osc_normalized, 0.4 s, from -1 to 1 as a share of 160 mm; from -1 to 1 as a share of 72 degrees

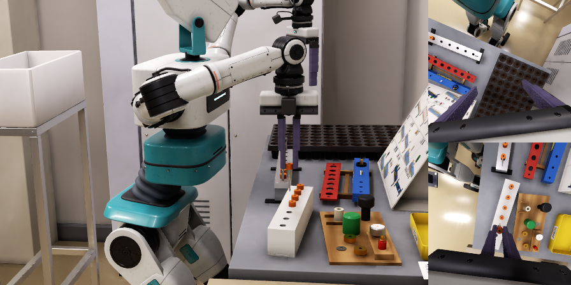R 419 -318 175, 1 0 -100, 98 19 0, 16. L 316 332 262, 0 0 -100, -66 75 0, 128. Base. Camera 739 -1769 615, -32 91 -25, 95 32 -3

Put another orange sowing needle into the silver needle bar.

[-0.187, 0.685, 0.053, 0.000, 0.000, 0.000, 1.00, 0.000, 0.000, 0.000, 0.000, 0.000, 0.000, -1.00, 0.000, 0.000, 0.000]
